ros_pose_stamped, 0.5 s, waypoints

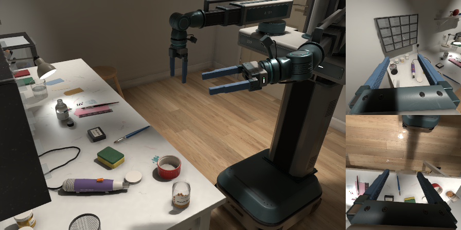R 602 -186 992, 0 0 -100, 0 100 0, 80. L 808 262 1189, 88 -44 -17, -45 -89 0, 80. Camera 1260 775 1500, -47 -71 -52, -84 54 1
right_pose: {position: {x: 0.6017, y: -0.1856, z: 0.9920}, orientation: {x: 0.000, y: -1.000, z: 0.000, w: 0.001}}
right_gripper: {position: 0.0800}
left_pose: {position: {x: 0.8079, y: 0.2624, z: 1.1889}, orientation: {x: 0.745, y: -0.176, z: 0.626, w: 0.148}}
left_gripper: {position: 0.0800}

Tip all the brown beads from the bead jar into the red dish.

right_pose: {position: {x: 0.6011, y: -0.1852, z: 0.8640}, orientation: {x: 0.000, y: -1.000, z: 0.000, w: 0.001}}
left_pose: {position: {x: 0.8074, y: 0.2621, z: 1.0645}, orientation: {x: 0.740, y: -0.174, z: 0.632, w: 0.151}}
